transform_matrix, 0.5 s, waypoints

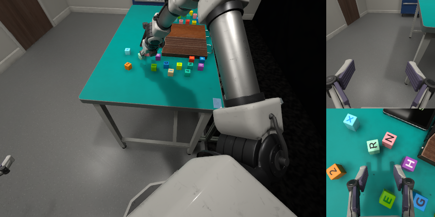R 709 -428 67, 58 -16 -80, -27 -96 0, 52. L 569 300 55, 86 -41 -29, -46 -88 -10, 96. Camera 111 -46 533, 45 -37 -81, -64 -77 0
right matrix: 0.768 -0.272 0.580 0.709 -0.218 -0.962 -0.162 -0.428 0.602 -0.001 -0.799 0.067; gripper: 0.052
left matrix: 0.217 -0.457 0.863 0.569 -0.222 -0.884 -0.412 0.300 0.951 -0.102 -0.293 0.055; gripper: 0.096

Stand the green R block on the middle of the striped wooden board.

right matrix: 0.750 -0.155 0.643 0.756 -0.091 -0.987 -0.132 -0.428 0.655 0.040 -0.755 0.053; gripper: 0.038
